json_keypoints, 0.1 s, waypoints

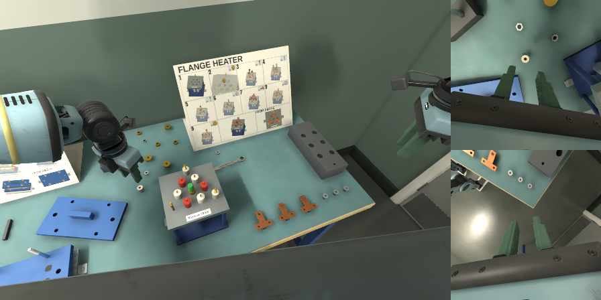R 377 -444 254, 0 -1 -100, 85 -53 1, 25. L 486 219 96, 0 0 -100, -54 -84 0, 36. Base. Head -7 50. Camera 121 -9 613, 63 -8 -77, -12 -99 0
{"right": {"points": [377.1, -442.9, 373.8, 358.4, -431.9, 253.7, 396.2, -455.7, 253.9]}, "left": {"points": [485.9, 219.5, 216.1, 470.8, 195.6, 96.2, 500.7, 242.6, 96.0]}, "base": [0.0, 0.0, 0.000], "head": [-0.121, 0.879]}

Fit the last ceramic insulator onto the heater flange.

{"right": {"points": [376.5, -442.4, 373.3, 358.9, -431.1, 253.1, 396.7, -454.9, 253.6]}, "left": {"points": [487.7, 220.2, 155.6, 472.6, 196.3, 35.7, 502.5, 243.3, 35.5]}, "base": [0.2, -0.1, 0.000], "head": [-0.125, 0.873]}
